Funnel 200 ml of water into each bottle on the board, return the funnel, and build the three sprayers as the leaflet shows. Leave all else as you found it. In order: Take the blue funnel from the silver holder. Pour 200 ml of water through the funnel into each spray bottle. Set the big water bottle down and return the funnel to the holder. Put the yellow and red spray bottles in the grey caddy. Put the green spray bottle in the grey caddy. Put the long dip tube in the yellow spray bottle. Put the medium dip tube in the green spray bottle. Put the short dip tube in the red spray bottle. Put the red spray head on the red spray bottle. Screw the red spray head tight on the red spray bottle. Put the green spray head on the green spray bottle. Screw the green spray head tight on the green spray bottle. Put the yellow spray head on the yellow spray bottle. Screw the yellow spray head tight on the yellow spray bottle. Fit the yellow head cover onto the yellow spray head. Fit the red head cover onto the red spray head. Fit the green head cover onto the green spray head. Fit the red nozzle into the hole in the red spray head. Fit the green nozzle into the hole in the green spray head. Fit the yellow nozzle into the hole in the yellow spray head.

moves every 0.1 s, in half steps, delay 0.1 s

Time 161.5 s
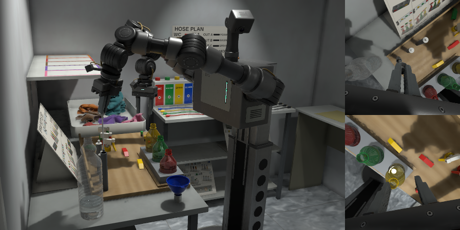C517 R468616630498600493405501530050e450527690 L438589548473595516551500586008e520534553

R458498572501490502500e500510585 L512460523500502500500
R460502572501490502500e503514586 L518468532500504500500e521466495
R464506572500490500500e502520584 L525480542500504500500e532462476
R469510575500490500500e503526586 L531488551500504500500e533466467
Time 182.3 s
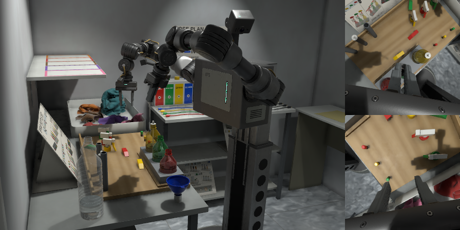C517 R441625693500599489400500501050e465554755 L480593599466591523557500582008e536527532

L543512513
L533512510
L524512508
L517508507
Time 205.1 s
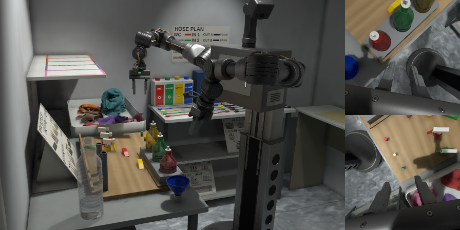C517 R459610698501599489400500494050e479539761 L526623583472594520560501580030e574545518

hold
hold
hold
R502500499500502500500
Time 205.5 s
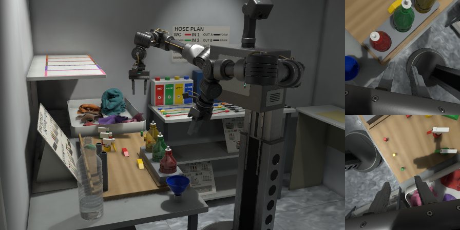C517 R458610697501599490400500494050e479539761 L525624583473594520560500580030e574545518

R497502497498506501500 L500502500501498502505
R494506494499510503500 L499504498502496506500
R492510490497514503500 L501508497503494508500
R493512487497520503500 L503510497503490509500
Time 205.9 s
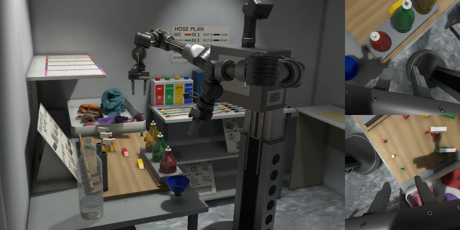C517 R457611697499599489400499499050e478539761 L525624583470593520558501581035e575546517

R493512486495524504500 L505512496504488511500
R490514482496528506500 L502514495507488513500
R486518479494532506503 L502516495507488514505
R486518477494532506500 L504516494506486517500
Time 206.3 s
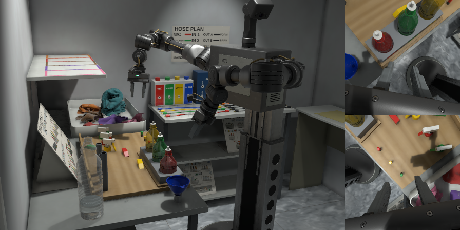C517 R456614693494599486402496517050e478540760 L526627582461590521551502586035e578551515

R486518477494532506500 L504514494506486517508
R486518479494532506496 L504514494505486515500
R487518481494532506495 L504514494505486515500
R485518482494532506500 L505514496505486515500
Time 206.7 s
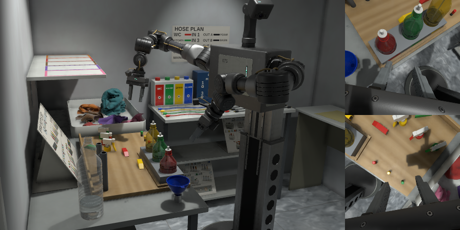C517 R452618689486598484409493542048e475540757 L527630581448583519541505591043e584560511

R485516482494532506500 L504514494508486516505
R485516482494532506500 L504514494508486516500
R484516480494532506500 L504514494506486517503
R484518480494532506500e482510479 L504514494505488515500
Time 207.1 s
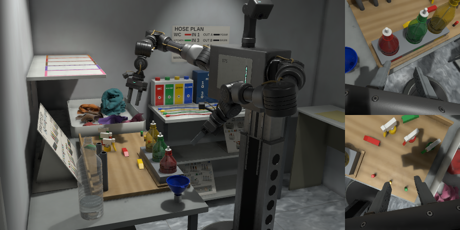C517 R450621685479596484420492559048e473540755 L528632580438577518532504595051e589567509

R485518482494532506500e482516479 L504514494505488515503
R488518483494534506500 L504514494506486517500
R488516483494532506503 L504514494506486517503
R489516481494532506500 L504512492508486516500
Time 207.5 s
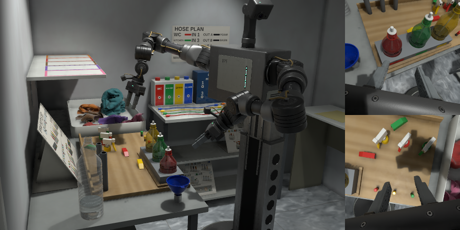C517 R446625681471595486438492578048e469542748 L528636579428568514522503598057e601583507

R488518479494532506500 L504514494508486516503
R486518479494532506496 L502514495506486517500
R485516482494532506495 L501514497504488518503
R484516484494532506500 L497514497502488518500
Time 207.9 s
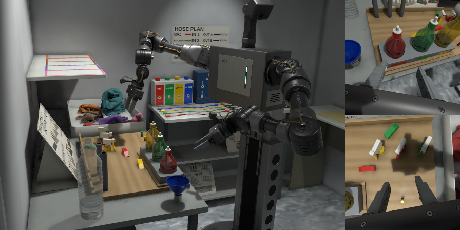C517 R444629677464593489456493589046e465541742 L529639578421560510513501599063e614598510

R486518486494532506500 L493516498502488518504
R486520484493532505500 L490516497500488519500
R486520484493532505500 L489518498500488519504
R484520484496532506500e483498445 L488520496499486522500e569598618
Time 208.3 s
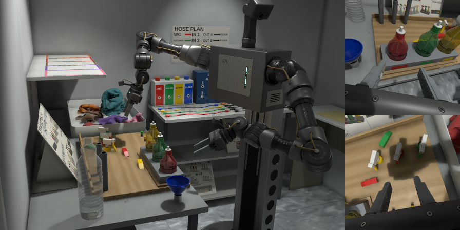C517 R441632674459591494477497597046e462542733 L528642577414551504506501600071e633623524

R480522486496530506500e482498443 L486520496499486522504e556582616
R471526485496528506500 L486520496499486522500
R466532487498526505500 L485520499499488522504
R456540488498524507500 L486520503498488520500
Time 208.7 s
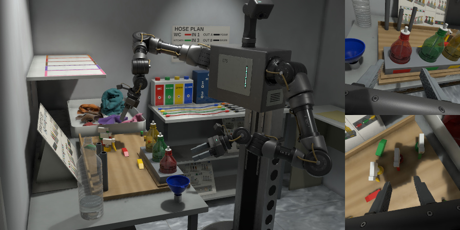C517 R436637671455589500498499600046e458542722 L525647577408539497497501600079e644639545

R449542486498520507500 L486518503498488520503
R445544488499518504500e489546470 L489520504498488520500
R446546491499516504500e491556480 L491520503498488520504
R452544496499512504500e493552486 L491518503500488519500
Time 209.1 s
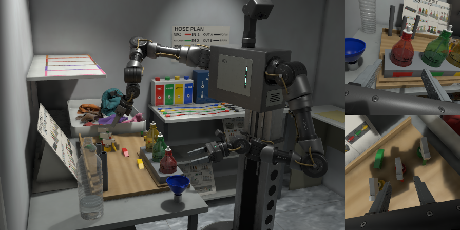C517 R426646668452588506513500599046e456549714 L523651577404527489489502599086e648646560

R459538498499508504500 L491516503500490517500
R470530498501506502500 L494514502498492513500
R478524499501504502500 L496512499500494511500
R487516500 L497508499500496506500
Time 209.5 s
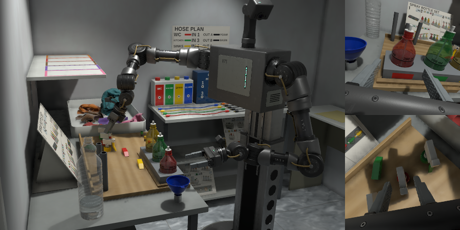C517 R418654668451587510519500598046e455557711 L521654578403516482482501598086e648649568

R494510500 L497504499499496504505
hold
hold
hold
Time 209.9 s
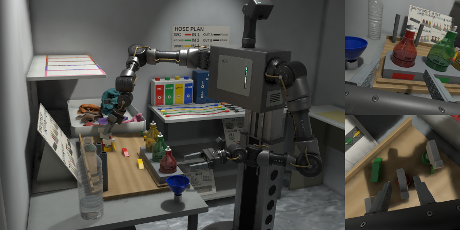C517 R417656668451587510519500598046e455559710 L521655577403514480480501598091e648650571

L500500500500500500497
hold
hold
R498502501
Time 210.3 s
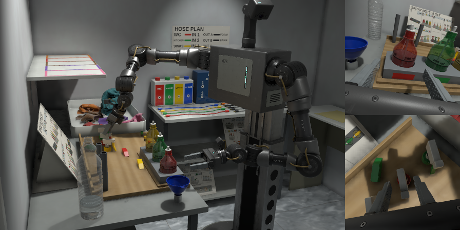C517 R417656668451587510519500598046e455559710 L521655577403514480480501598088e648650571

R496506501
R492514503
R490518501
R488520502
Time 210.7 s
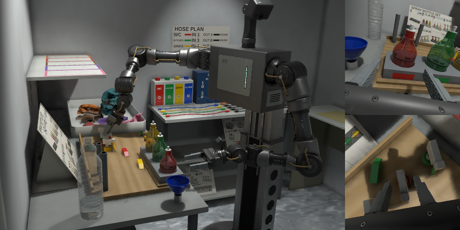C517 R416658668451587510519500598046e455560710 L521655577403514480480501598088e648650571

R486520503
R487522505
R487520505e501520504
R492514501e501520508
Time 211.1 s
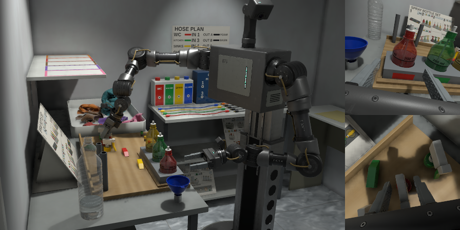C517 R413662669451587510519500598046e455564710 L521655577403514480480501598088e648650571

R494510502e501518508
hold
hold
hold
